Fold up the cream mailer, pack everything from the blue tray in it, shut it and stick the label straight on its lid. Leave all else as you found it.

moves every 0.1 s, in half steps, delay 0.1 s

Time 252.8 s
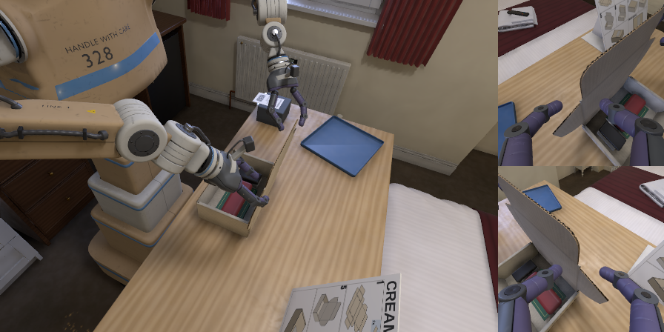C546 R516619348566571525531504405049t500467646i500532646e421550310 L541618405528572436410497457049t500533646i500467647e508552503

R519542508 L510554483
R520554507 L513562482
R513546502500504500500 L510548490497496500500
R497528500506524502500 L499528502495474507500
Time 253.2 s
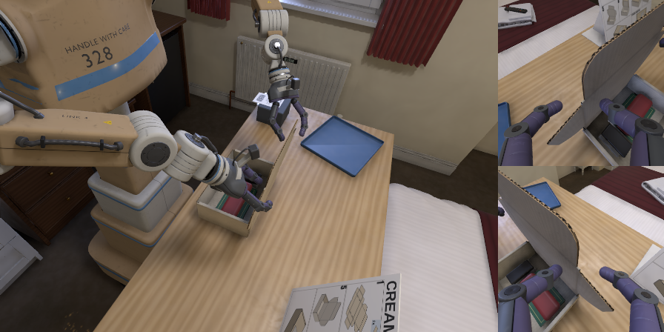C546 R520628349566571525531504405049t500467646i500532646e425557313 L543628402528572436410496457049t500533646i500467647e509559498

R484512501515550503500 L492512511490448515500e500516490
R477504505527570504500 L484504513484430523500
R476506510535580505500 L477506511479420529500
R479506512544586504500 L474506509474414533500
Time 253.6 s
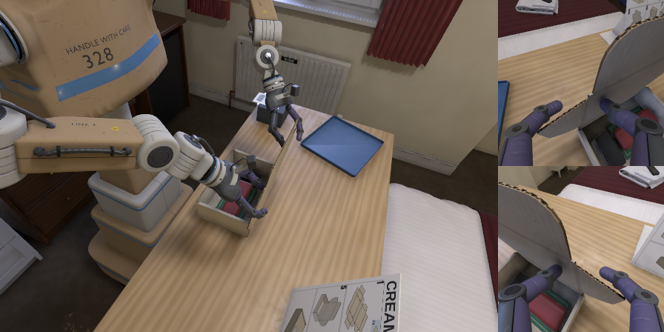C546 R517631349570570509494518402049t500467646i500533646e425560313 L542632404542571443433481428050t500534646i500467647e508563497

R477508515549588500500 L475506504469412534500t500499500
R480506518552588495500e526530526 L474504499460412536500t500498500
R483500524557584489500e525532527 L472500495451416534500i500502500
R482486529560576481500 L469488495445422530500
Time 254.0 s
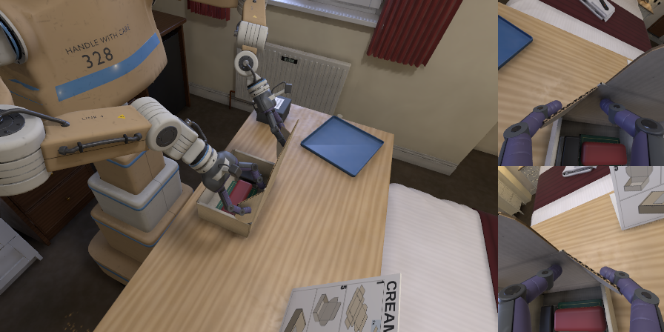C546 R514632351571570491443549434050t500467646i500533646e429566317 L537634405555571455492451413049t500533646i500467647e508570490

R479474529566570473500 L468474497436428528500i500502499
R485464507575560470500i500499500 L485466504426440531500
R490466486585552470500 L503468517419448538500e496532585
R497476476587532478500i500496500 L514478522424466549500t500501500i500504499
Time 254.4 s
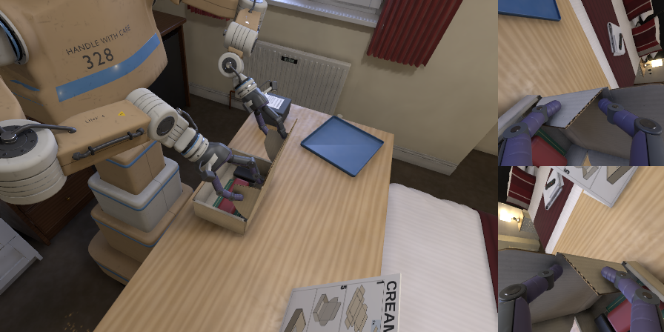C546 R511627354578562489437578498052t500467646i500536647e422575312 L533629406562562451541422453050t500532646i500465647e506579496

R502490480586510490500t500502500i500495499 L514490518434488556500t500501500i500504499
R506504477588496504500t500506499i500490498 L516502512441506566500i500504500
R508516479589488516500t500499500i500499500 L519512508447514575500
R510524485584482530500 L520522502461518580500
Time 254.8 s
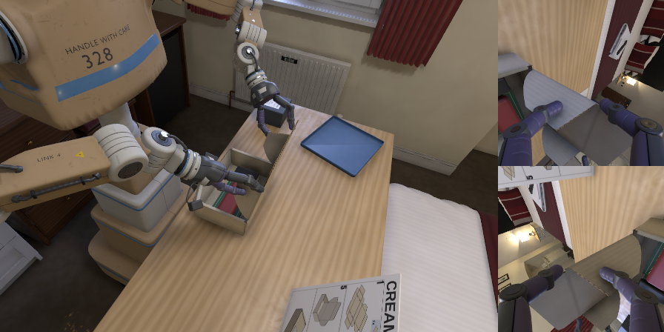C546 R512627350579558520441564549043t500470645i500530646e408579305 L536629408541557429576436492047t500533646i500469646e503582515

R513526495578480538500 L518526496474520582500
R517520510561486538500i500505501 L507524483486514571500i500499501
R517516522546492535500i500505501 L496518475493508559500i500497501
R515508530527498524500i500505501 L489512470499502536500i500496501
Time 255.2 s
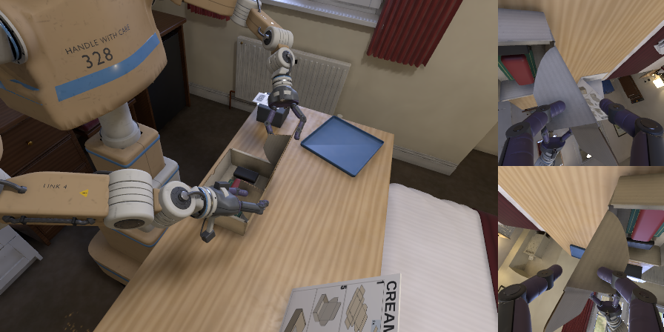C546 R515632350560556557424517563047t500466646i500530646e418580311 L538634405502555417598482490044t500533646i500472646e504582507

R514502532512502514500i500505501 L488504469500498517500
R514502532 L488504469i500495501
R512506528499502502500 L489506470502498501500
R508506520 L494506481
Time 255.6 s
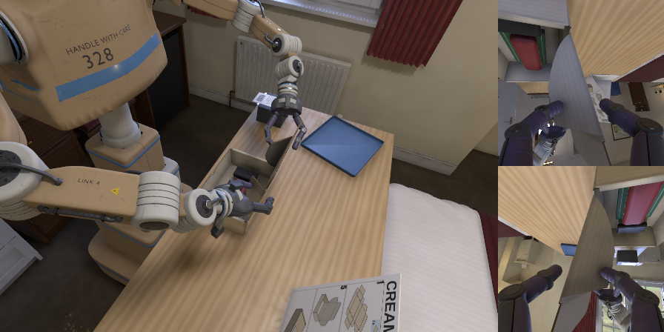C546 R518633355556556562424505564052t500466646i500535647e423580315 L536635400495555416599495491048t500533646i500468647e505583501

R503502507
Ri500499500
Ri500498500 Li500501500
Ri500497500
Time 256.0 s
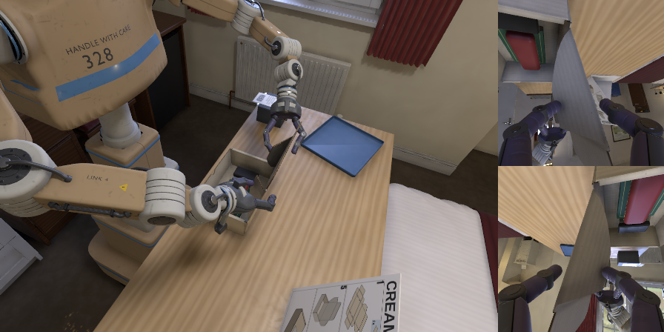C546 R519634357556556561424505565053t500466646i500536647e424580316 L536636397495555417599495491051t500533646i500466647e505583499

Ri500496500
R496496502i500496500 L496496499i500502500
Ri500495500 L494496501
R496496502 Li500502500
hold
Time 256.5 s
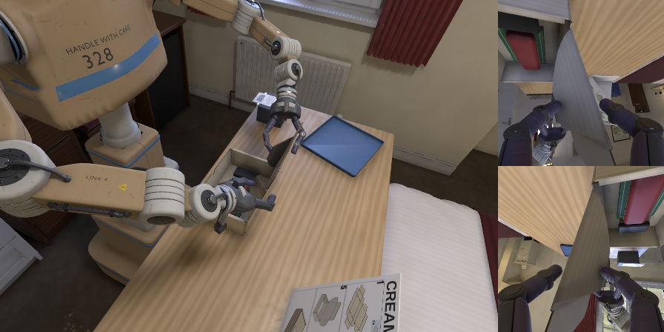C546 R519634357556556561424505565051t500466646i500534647e424580316 L535636397495555417599495491050t500533646i500467647e505583499

Li500502500
Ri500497499
Li500502499
Rt500505500i500498499 L498498499t500495500i500501500
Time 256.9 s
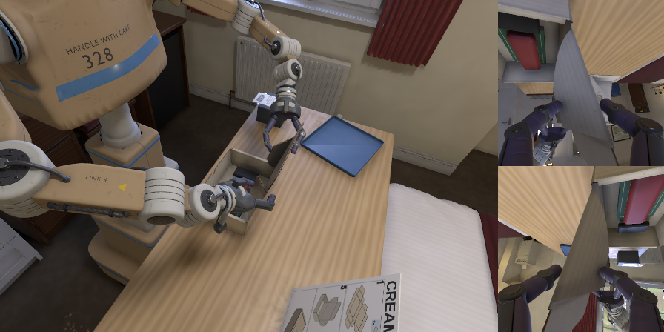C546 R519634357556556561424505565049t500466646i500532647e424580316 L535636397495555417599495491048t500533646i500468647e505583499

R500498500i500499500 L502498497
R503498500t500505500 L502496497t500495500
Rt500505500 L501496498t500495500i500499500
Rt500505500 Lt500495500i500500499
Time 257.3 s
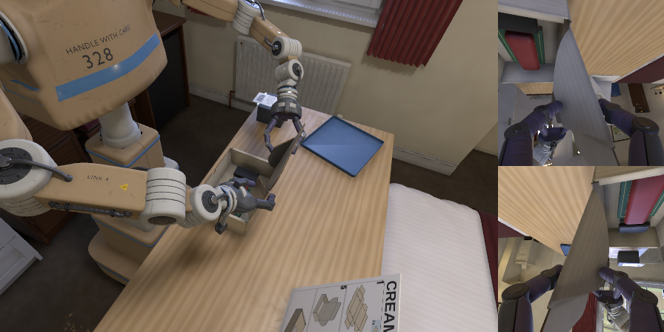C546 R520634357556556561424505565044t500471646i500532647e424580316 L536636397495555417599495491044t500528646i500468647e505583498

Rt500505500i500499500 Lt500495500i500501500
Rt500505500 Lt500495500i500501500
Rt500505500i500499500 Lt500495500i500500501
Rt500505500i500499500 Lt500495500
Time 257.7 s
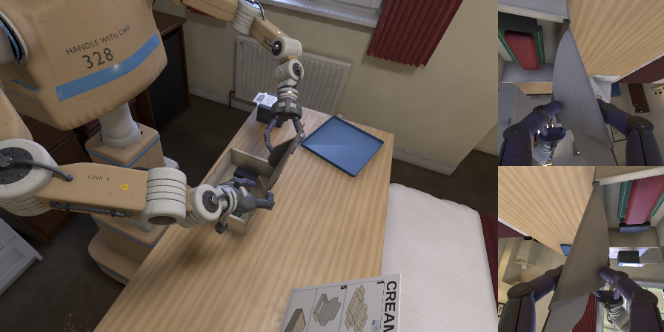C546 R520634357556556561424505565038t500478646i500533647e424580316 L536636397495555417599495491038t500521646i500466647e505583498

Rt500505500i500499500 Lt500495500i500501500
Rt500505500 Lt500495500
Rt500504498i500492498 Lt500495498i500511498
Rt500504498i500488498 Lt500495497i500513497
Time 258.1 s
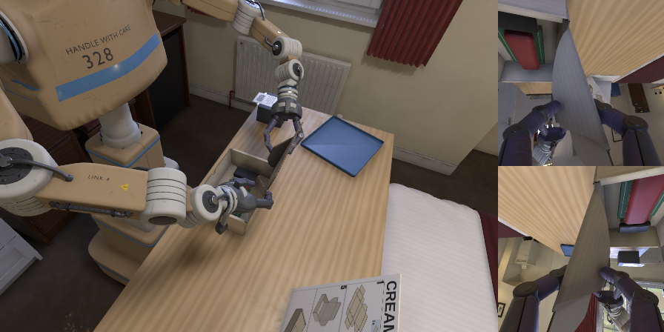C546 R520634357556556561424505565034t500483646i500534647e424580316 L536636397495555417599495491033t500516646i500466647e505583498

Rt500504498i500488498 Lt500495497i500513497
Rt500504498i500490498 Lt500493498i500512498
Rt500504498i500491498 Lt500492498i500510498
Rt500504498i500492497 Lt500491498i500510498
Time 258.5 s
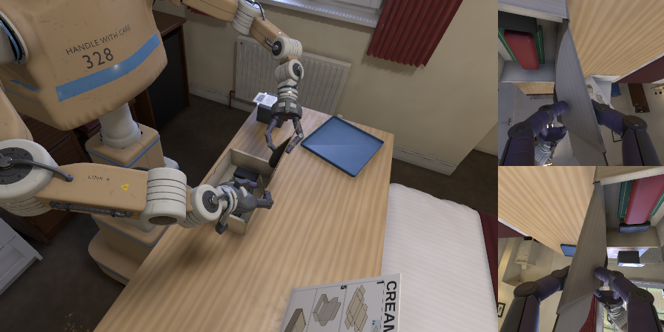C546 R520634357556556561424505565022t500486644i500525645e424580316 L536636397495555417599495491019t500512644i500476645e505583498

Rt500504499i500492498 Lt500490497i500511498
Rt500500501i500497499 Lt500490497i500511497
Rt500497502i500502501 Lt500493498i500508499
Rt500496501 Lt500493498i500507498
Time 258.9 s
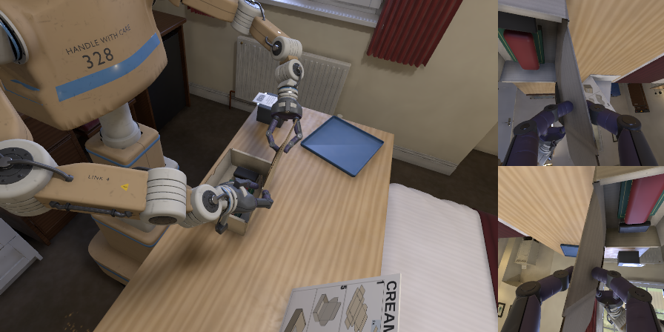C546 R520634357556556561424505565018t500488644i500522644e424580316 L536636397495555417599495491006t500505643i500483644e505583498

Li500507498
Rt500504500i500496500 Lt500493498i500508498
Rt500505500
Lt500492497i500510497
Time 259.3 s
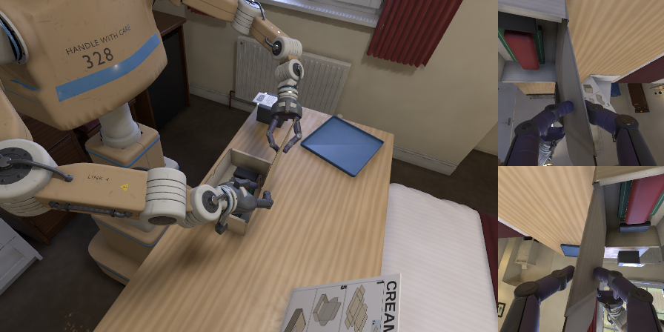C546 R520634357556556561424505565018t500489644i500523645e424580316 L536636397495555417599495491005t500504644i500483645e505583498

Rt500503499i500495499 Lt500490495i500513495
Rt500502500i500495499 Lt500488494i500516494
Rt500502500i500495499 Lt500487493i500519492
Ri500495499 Lt500485491i500522490
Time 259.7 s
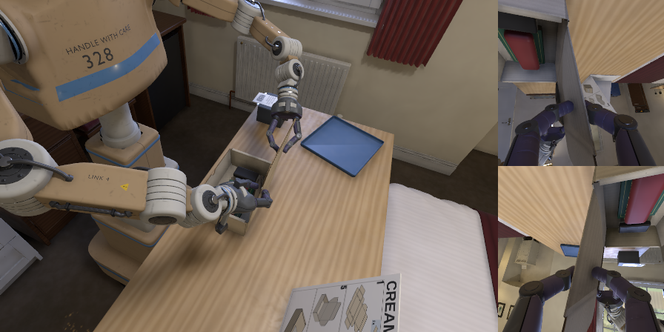C546 R520634357556556561424505565013t500492644i500522645e424580316 L536636397495555417599495491004t500504644i500483645e505583498

Rt500502500i500494499 Lt500483491i500524489
Rt500503499i500493499 Lt500482490i500526488
Rt500504498i500492498
Rt500505498i500491498
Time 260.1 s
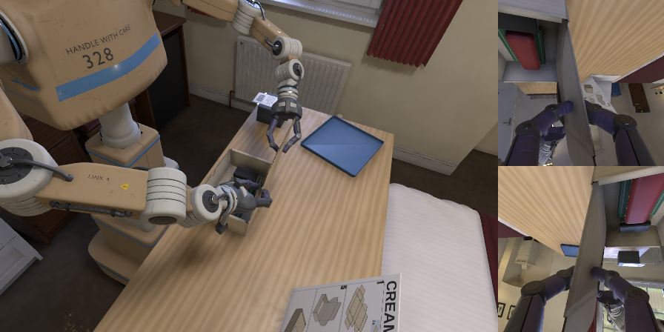C546 R520634357556556561424505565011t500493644i500520645e424580316 L536636397495555417599495491003t500503644i500483645e505583498

Rt500506498i500490497
Rt500507498i500490497
Rt500507498i500490497
Ri500492498 Lt500485492i500523490
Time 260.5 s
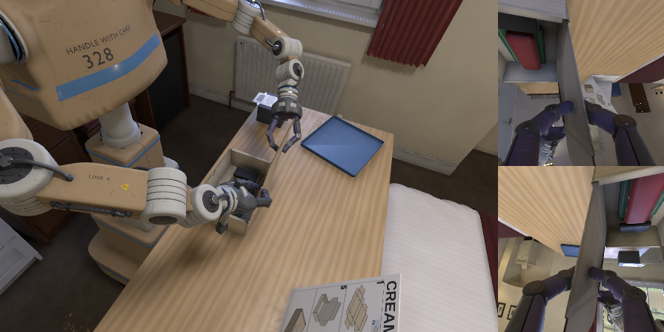C546 R520634357556556561424505565005t500495645i500517645e425580316 L536636397495555417599495490004t500503644i500483645e505583498

Rt500502499i500497499 Lt500494497i500510497
Rt500499500i500501500 Lt500501500i500499500
Rt500497500i500503500 Lt500503500i500497500
Rt500495500i500505500 Lt500505500i500495500
Rt500482500i500515500 Lt500518501i500484501
Rt500478500i500518501 Lt500526500i500481501
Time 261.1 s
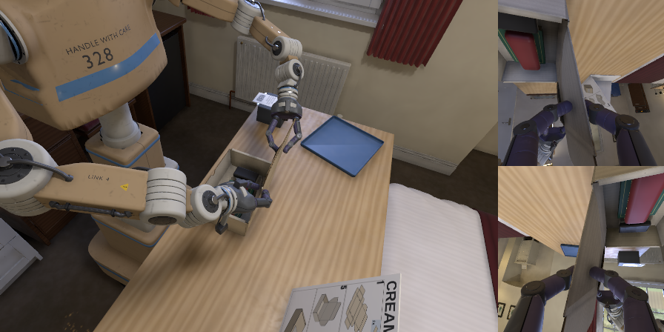C546 R520634357556556561424505565015t500490645i500521645e424580316 L536636397495555417599495491013t500508645i500479645e505583498

Rt500479500i500518501 Li500482501
Rt500491500i500513500 Lt500510500i500487500
Rt500499501i500508500 Lt500500501i500492500
Li500496500
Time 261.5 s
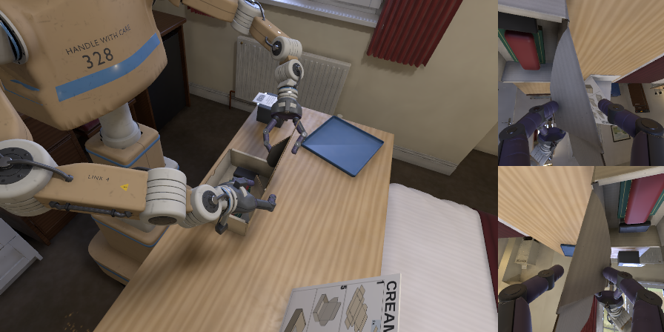C546 R520634357556556561424505565056t500468645i500540646e424580316 L536636397495555417599495491056t500531645i500459646e505583498

Ri500501500 Li500500501
Ri500498500 Li500503500
Ri500496501 Li500505500
Ri500495501 Li500506500
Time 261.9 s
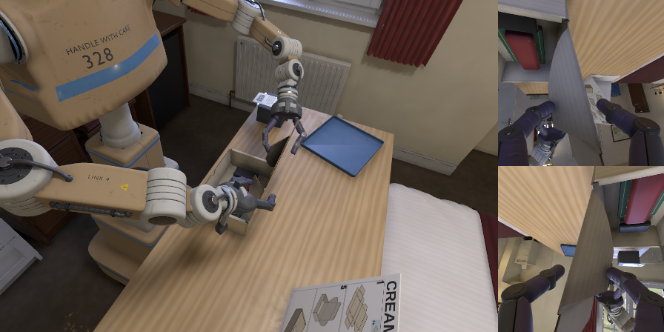C546 R520634357556556561424505565055t500470646i500542646e424580316 L536636397495555417599495491055t500529646i500458646e505583498

Ri500494501 Li500506500
Ri500494500 Li500506500
Ri500495500 Li500506500
Ri500495500 Li500506500
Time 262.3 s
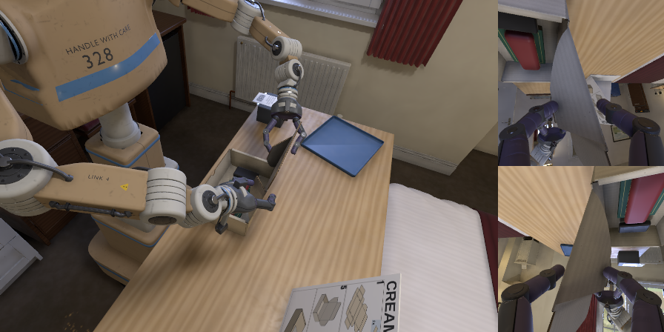C546 R520634357556556561424505565051t500470646i500537647e424580316 L536636397495555417599495491050t500529646i500463647e505583498

hold
Ri500496500 Li500504500
Ri500496499
hold
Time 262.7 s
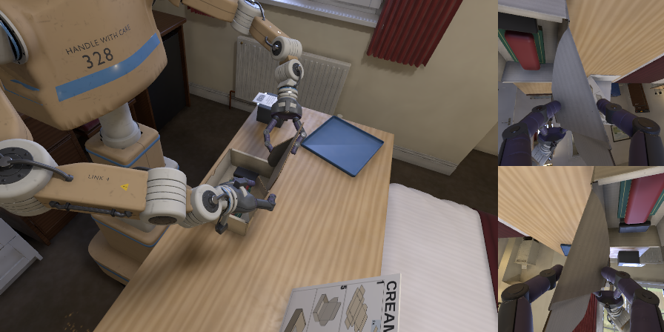C546 R520634357556556561424505565049t500470646i500535647e425580316 L536636397495555417599495491047t500529646i500466647e505583498

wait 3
Ri500499500
Li500501499
hold
hold
Ri500499500
Ri500500501 Li500500501
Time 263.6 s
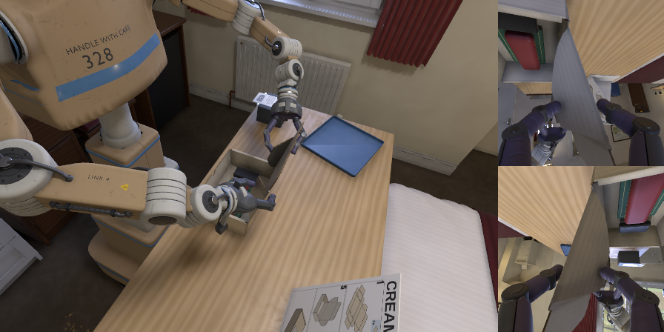C546 R520634357556556561424505565047t500470646i500534646e424580316 L536636397495555417599495491046t500529646i500466646e505583498

Ri500501500
hold
hold
hold
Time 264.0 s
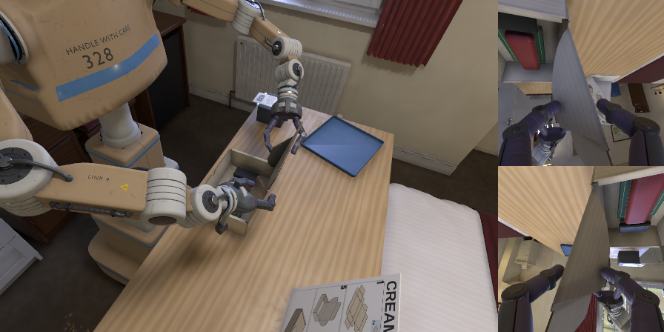C546 R520634357556556561424505565049t500470646i500535647e424580316 L536636397495555417599495491047t500529646i500465647e505583498

Li500500499
hold
Ri500499500
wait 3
Li500501501
hold
hold
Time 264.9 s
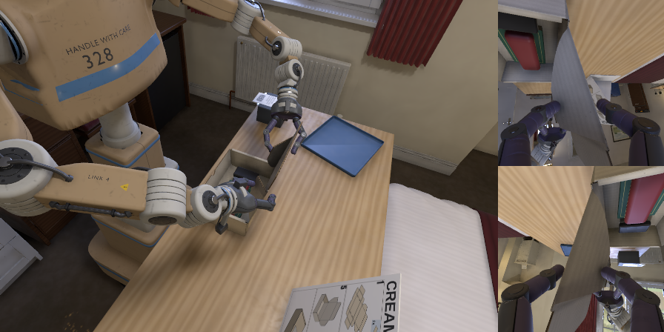C546 R520634357556556561424505565049t500470646i500535647e424580316 L536636397495555417599495491048t500529646i500465647e505583498

hold
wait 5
R489496487 L501496516
R479494471 L506494536
R467492450 L513492558i500500499
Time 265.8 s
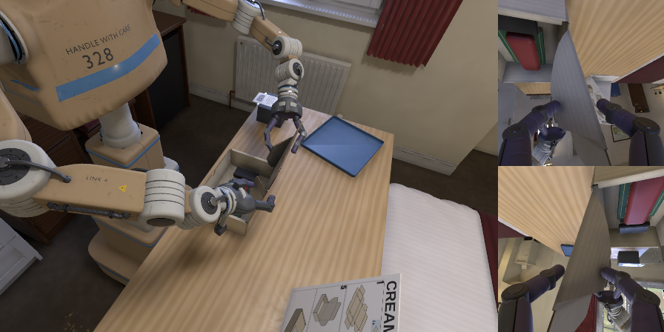C546 R518634354556556561424505565049t500470646i500535647e423580315 L537636400495555417599495491048t500529646i500465647e505583501

R461492438 L515492572
R460494442 L511492567
R463492459i500498500 L505492555i500502500
R476494478i500496500 L500492534i500505500
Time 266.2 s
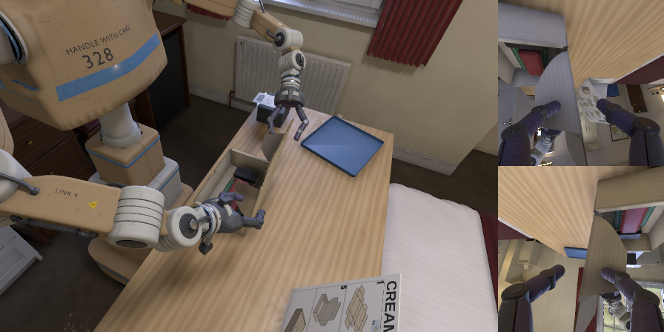C546 R511633343556556561424505565048t500470646i500534647e416578309 L540635413496555417599495491047t500529646i500465646e504581511

R489496492i500495500 L500494514i500506500
hold
Ri500498500
hold
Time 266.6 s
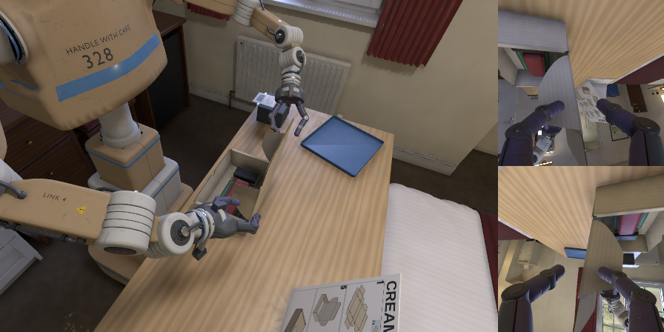C546 R510633341556556561424505565043t500470646i500530647e415578308 L540634415495555417599495491042t500529646i500470646e504581512

L495498504
L493506524500504500500
L489518551500508500500
L485528573502512501500
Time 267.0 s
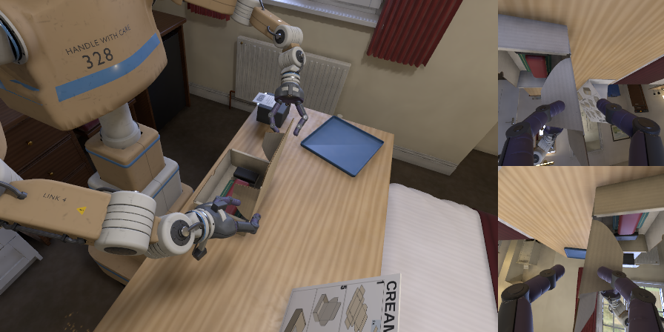C546 R510633341556556561424505565043t500470646i500530647e415578308 L539636419493555417599495489042t500529646i500471646e503581515

L482534581500514503500
L486532576500512503500
L488528562500510503500
L491516537
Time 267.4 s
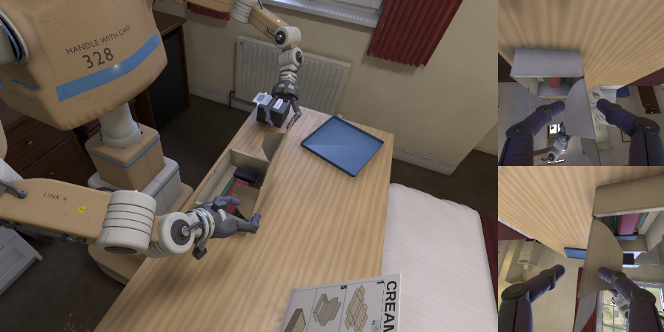C546 R510633342556556561424505565043t500470646i500530647e415578308 L536643434486556418598496481042t500529646i500471646e501581521

L493506517
hold
hold
hold
hold
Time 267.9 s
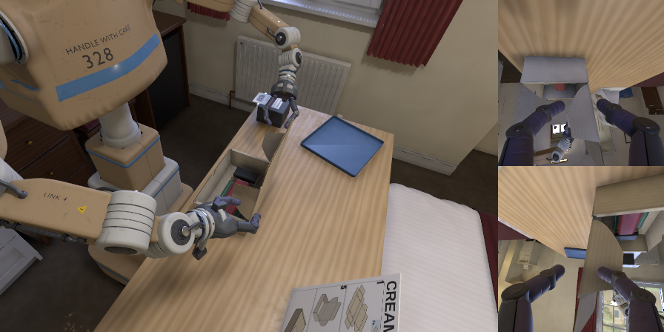C546 R510633342556556561424505565043t500470646i500530647e415578308 L536644437485556418598497480042t500529646i500471646e501581521

Lt500502501i500498501
Lt500518503i500483503
Lt500544498i500459499
Lt500558488i500440488
Lt500552480i500444480
Lt500532481i500463481
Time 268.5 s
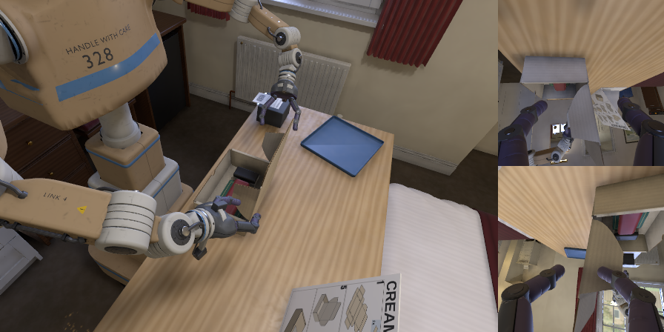C546 R510633341556556561424505565043t500470646i500530647e415578308 L536644437485556418598497480126t500579642i500424644e501581521

Lt500515488
Lt500507494i500493495
Lt500504496
Lt500501498
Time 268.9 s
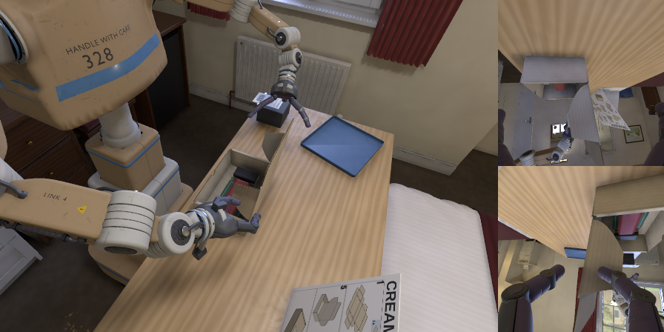C546 R510633341556556561424505565043t500470646i500530647e415578308 L536644437485556418598497480126t500601627i500398629e501581521

R496482499497498498500 L492500497500504500500
R490444493490496497500 L480510491502510501500
R490408493482492494500 L469522481502514501500t500501499
R497388505474488492500 L461532475502516501500
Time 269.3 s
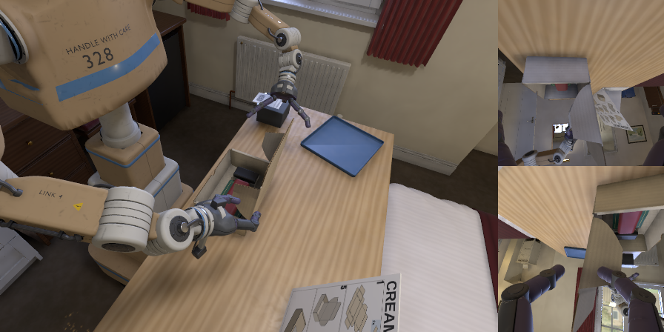C546 R509626340556558559423509563043t500470646i500530647e413572306 L534646435481556419597498475126t500601627i500397629e502582518

R507392525468486490500 L462536473502516501500
R519398543464486489500e532420513 L466536471502514501500
R528412554464486489500e545426527 L470538469502510501500
R539432567468486490500 L470540469503506500500
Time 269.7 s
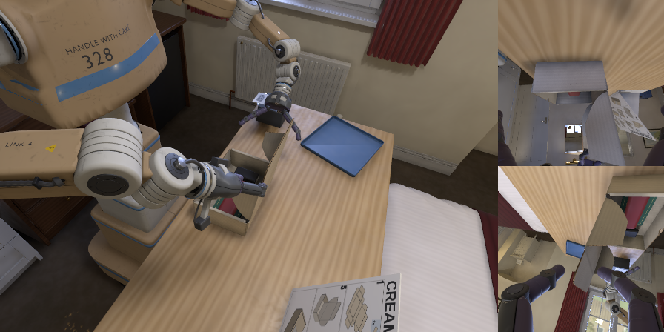C546 R512605346555567550419529551043t500470646i500530647e418557307 L527654429471556422594499465126t500601626i500397629e503585509

R548456578474488492500 L469540471503504500500
R554480587479492495500 L469540471
R554496590483494496500 L472536470500502500500
R548504581486496495500 L476532475500502500500
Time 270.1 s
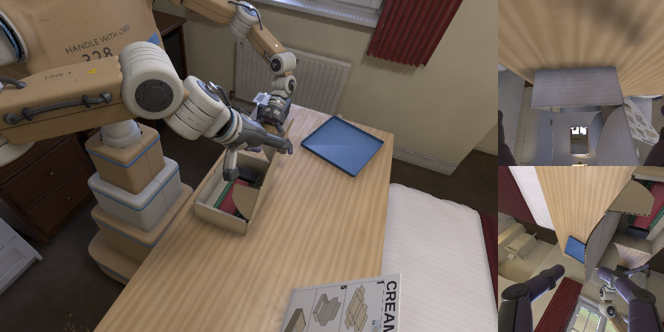C546 R521598360555572543417540540043t500470646i500530647e428551316 L522662424469557424593500462126t500601626i500397629e502589504

R538504564489496495500 L479524481500502500500
R519500533 L487512491
hold
hold
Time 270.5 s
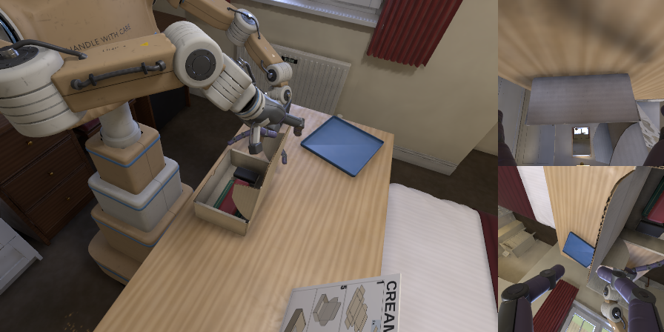C546 R530599373555574539417545534043t500470646i500530647e437549328 L518668420468557424592500461126t500601626i500397629e501592499

hold
hold
R496498499
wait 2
R498520503t500505500i500495500 L487506484
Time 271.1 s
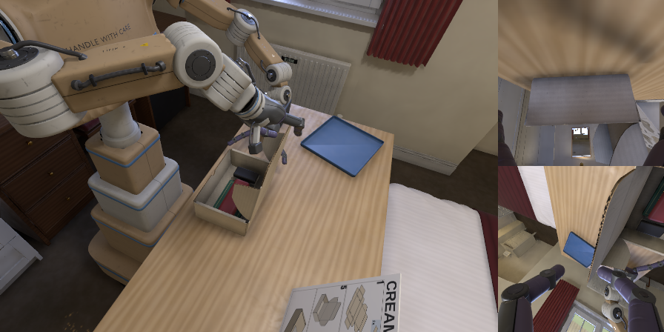C546 R529599372556573539417545534043t500470646i500530647e437550327 L518668420468557424592500461126t500601626i500397629e501592500

R498542506 L479516468500498500500
R495548507t500505500i500495500 L478518462
R492538504t500503499i500496499 L481512467
R492528504t500509498i500488497 L486506475
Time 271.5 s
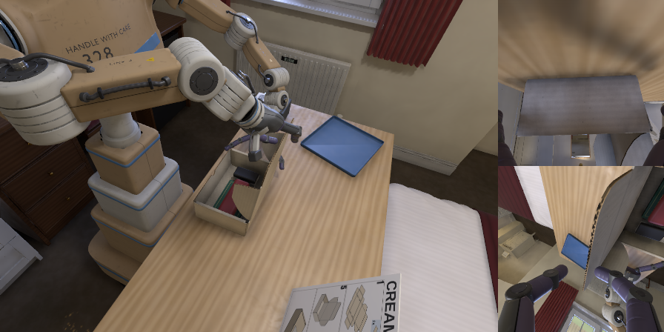C546 R530607373556573539417545534033t500475646i500525647e438555327 L515671414468557424592500462126t500601626i500397629e499595494

R492520504t500503499i500496499 L488504482
Rt500507498i500490497
R494502501t500496501i500505502
hold
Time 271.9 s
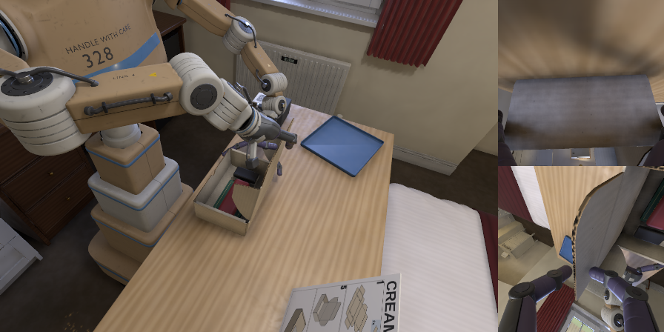C546 R529611374556573539417545534018t500482644i500517644e437557327 L514673411468557424592500462126t500601626i500397629e498596492

hold
hold
hold
L496496499
hold
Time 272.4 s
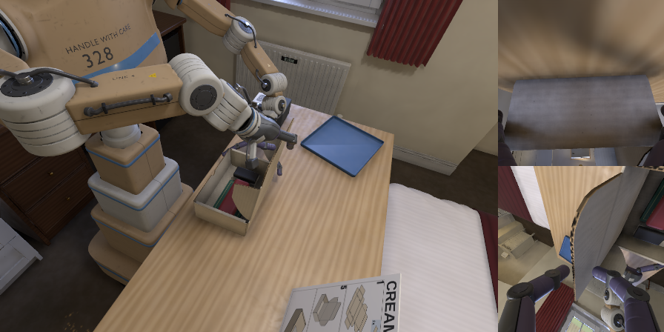C546 R529611374556573539417545534030t500477646i500523647e437557327 L514673411468557424592500462126t500601626i500397629e498596493

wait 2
Rt500504500i500495500 Lt500488510i500514508
hold
Rt500504500i500495500 Lt500488510i500512507
Rt500504500i500494500 L494496501t500497501i500501501
Rt500504500i500495500 Lt500496502i500504503
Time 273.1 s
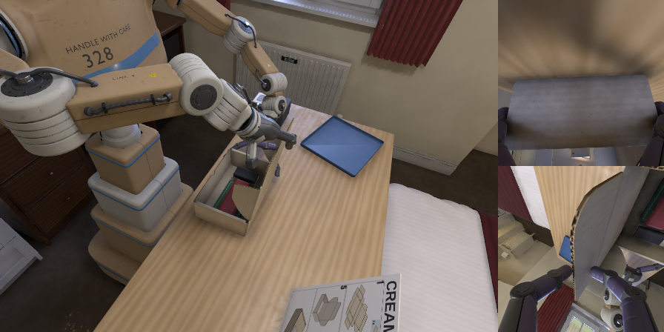C546 R529611374556573539417545534021t500481646i500518647e437557327 L514672411469557424592500462126t500594633i500406634e498596493

Rt500504500i500494500 Li500506504
Rt500504501i500494500 Lt500492505i500512507
Rt500504500i500494499 Lt500491506i500512507
Rt500505500i500494499 Lt500490506i500513507
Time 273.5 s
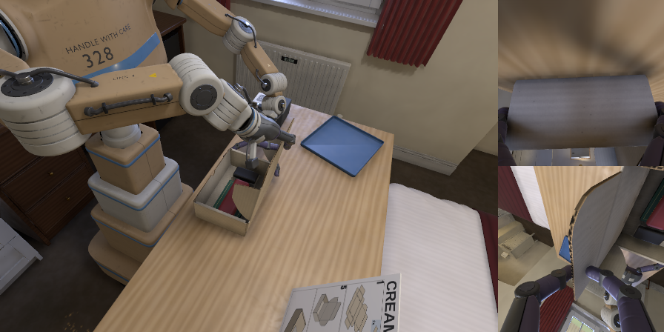C546 R529611374556573539417545534010t500486646i500512647e437557327 L514673411469557424592500462126t500594633i500407634e499596493

Rt500506500i500494500 Lt500490506i500513507
Rt500503500i500499500 Lt500490506i500515508
Rt500508496i500487494 Lt500489507i500516509
Rt500516491i500475485
Rt500522487i500466478 Lt500487507i500518509
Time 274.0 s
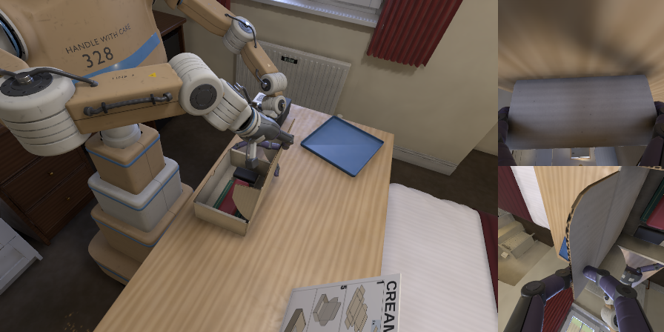C546 R529611374556573539417545534003t500490646i500510647e437557327 L514672411469557424592500462126t500593633i500408635e498596493

Rt500520488 Lt500486508i500519510
Rt500520489i500467479 Li500520510
R476498510500500497500 Lt500485508i500522510
R435502530499500492500
